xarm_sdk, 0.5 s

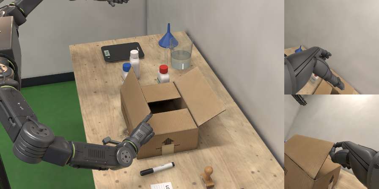R 544 -310 166, 38 72 -58, 67 22 71, 0, tips 27 65 79, 24 92 102, 4 34 53, -8 31 50, -18 31 46. L 539 51 512, 65 -67 -35, -70 -71 4, 81, tips 13 10 103, 18 -89 104, 3 -89 105, -11 -90 102, -24 -88 86. Camera 292 -1378 1117, 18 79 -59, 97 -23 -1
right.set_servo_cartesian([544.3, -310.2, 165.8, 129.3, -23.8, 134.1])
right.set_gripper_position(0)
right.move_thumb(27.5, 65.1, 79.2)
right.move_index(23.9, 92.2, 102.1)
right.move_middle(4.2, 33.8, 53.4)
right.move_ring(-7.9, 31.4, 49.7)
right.move_little(-18.4, 31.4, 45.9)
left.set_servo_cartesian([538.8, 51.1, 512.1, 172.7, -69.3, -38.1])
left.set_gripper_position(850)
left.move_thumb(12.6, 10.3, 103.3)
left.move_index(17.8, -89.0, 104.3)
left.move_middle(3.3, -89.5, 105.3)
left.move_ring(-10.6, -90.1, 102.1)
left.move_little(-23.6, -87.9, 85.7)

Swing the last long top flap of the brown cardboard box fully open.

right.set_servo_cartesian([423.0, -301.2, 175.3, 131.6, -36.4, 127.0])
right.move_thumb(27.5, 65.3, 79.8)
right.move_index(24.1, 92.6, 101.9)
right.move_middle(4.2, 33.8, 53.3)
right.move_little(-18.0, 31.7, 46.0)
left.set_servo_cartesian([538.6, 51.1, 512.2, 172.6, -69.4, -38.0])
